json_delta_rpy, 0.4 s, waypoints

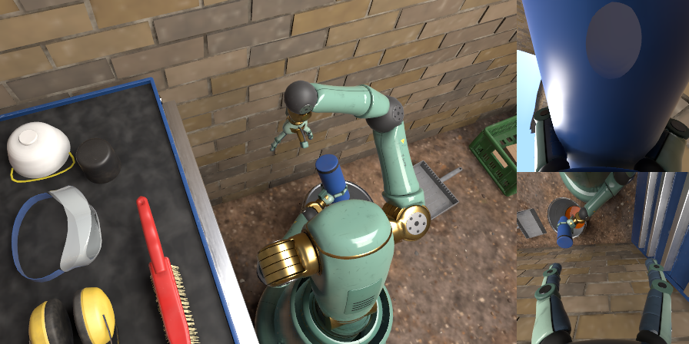R 353 59 887, 0 0 -100, 0 100 0, 83, tips 0 -50 96, 0 49 97. L 390 -190 423, 47 -88 0, 78 42 -46, 55, tips 0 39 92, 0 -27 96. Camera -103 346 1741, 42 -19 -89, -35 -94 4

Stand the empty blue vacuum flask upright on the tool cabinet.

{"right": {"position": {"x": -0.2, "y": 0.3, "z": 0.1}}, "left": {"position": {"x": 20.1, "y": 30.5, "z": 2.7}, "rotation": {"roll": -13.4, "pitch": 23.9, "yaw": 2.8}, "grip": 0.49, "thumb": {"thumb_x": 0.0, "thumb_y": -47.1, "thumb_z": -13.7}, "index": {"index_x": 0.0, "index_y": 47.7, "index_z": -33.7}}}
